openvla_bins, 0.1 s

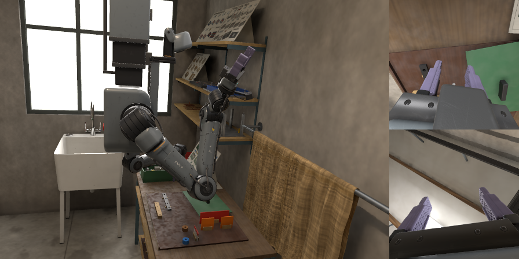R 177 -255 995, 41 -69 -59, 39 -46 80, 94. L -106 330 1914, -7 96 26, 100 8 0, 48. Base. Camera 914, 8 -96 -25

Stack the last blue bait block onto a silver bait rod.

128 128 128 128 128 128 255 130 134 110 128 129 128 131 128 128 128
